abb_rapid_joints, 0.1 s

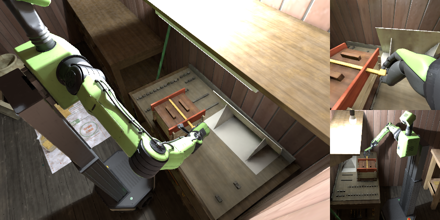R joints -46 79 96 9 111, 380 -420 189, 16 51 -85, 96 -26 3, 16, tips 16 32 124, 24 63 125, 6 62 125, -10 38 59. Torso joints 909. Base. Camera -51 -717 1054, 39 46 -80, 70 -71 -8
MoveAbsJ [-45.6,79.2,95.9,8.6,111.0], vmax, fine, tool0;
g_MoveTo 15.6;
Set_thumb [15.6,31.6,123.9];
Set_index [23.9,62.7,125.3];
Set_middle [5.8,61.7,125.0];
Set_ring [-9.9,37.7,58.9];
Set_torso [909.5];
Set_base [0.0,0.0,0.0];

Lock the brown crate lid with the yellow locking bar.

MoveAbsJ [-45.8,79.5,97.1,6.7,111.3], vmax, fine, tool0;
g_MoveTo 0.8;
Set_thumb [18.2,59.0,112.7];
Set_index [22.0,48.8,120.1];
Set_middle [5.3,48.7,119.1];
Set_ring [-9.9,38.0,58.2];
Set_torso [910.6];
Set_base [0.1,0.0,0.0];
